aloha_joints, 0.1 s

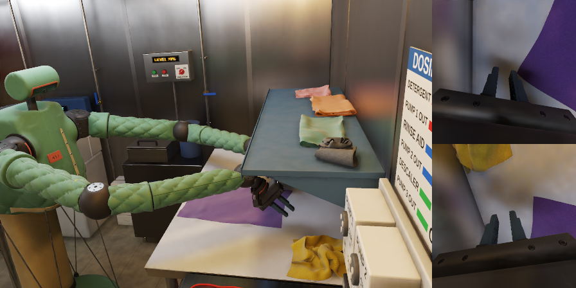R joints 84 18 -84 55 -123 49 -53, 1177 -79 959, 71 12 -69, -68 -12 -72, 22. L joints 79 24 -75 62 46 -57 -47, 1161 174 958, 72 0 -69, -69 1 -72, 22. Torso joints 629. Base. Camera 1286 -1214 1646, -29 89 -34, 96 28 -8
[1.373, 0.426, -1.306, 1.077, 0.800, -0.995, -0.823, 0.20, 1.462, 0.315, -1.473, 0.963, -2.145, 0.859, -0.928, 0.20, 0.629, 0.000, 0.000, 0.000]

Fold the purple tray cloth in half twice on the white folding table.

[1.389, 0.446, -1.329, 1.116, 0.812, -1.007, -0.798, 0.23, 1.471, 0.332, -1.474, 1.003, -2.152, 0.878, -0.907, 0.20, 0.624, 0.000, 0.000, 0.000]
